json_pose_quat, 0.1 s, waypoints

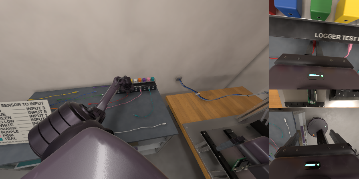R 326 -157 1168, 0 0 -100, -56 -83 0, 110. L 523 520 859, 22 28 -93, 78 -62 1, 11. Base. Head 42 45. Camera 116 57 1513, 52 47 -71, 67 -74 0
{"right": {"position": [0.326, -0.157, 1.168], "rotation": [0.001, 0.956, -0.292, 0.001], "gripper": 0.110}, "left": {"position": [0.523, 0.520, 0.859], "rotation": [0.077, -0.885, -0.429, -0.164], "gripper": 0.011}, "base": [0.000, 0.000, 0.000], "head": [0.734, 0.787]}

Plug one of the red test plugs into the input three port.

{"right": {"position": [0.325, -0.157, 1.168], "rotation": [0.001, 0.957, -0.291, 0.001]}, "left": {"position": [0.521, 0.518, 0.859], "rotation": [0.075, -0.885, -0.430, -0.160], "gripper": 0.030}, "head": [0.729, 0.787]}
